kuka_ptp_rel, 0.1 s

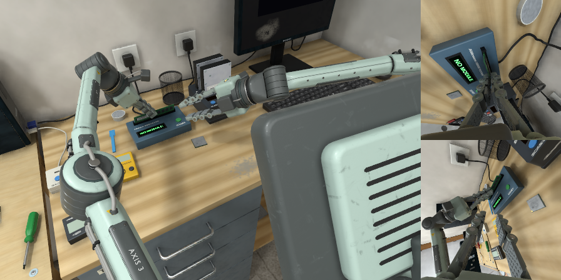R joints 117 43 -109 111 -115 31 -30, 650 -6 144, 67 56 -48, -46 -19 -86, 26. L joints 102 11 -109 28 -44 73 -81, 800 66 70, 21 -49 -85, 97 0 24, 2. Torso joints 204. Camera 97 219 579, 66 -33 -68, -48 -88 -4

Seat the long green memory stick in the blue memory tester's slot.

R: PTP_REL {A1 0.05, A2 0.02, A3 0.04, A4 0.10, A5 -0.07, A6 0.08, A7 0.09}
L: PTP_REL {A1 0.28, A2 0.12, A3 0.11, A4 0.15, A5 0.02, A6 0.12, A7 0.08}
L: GRIP(16.2)
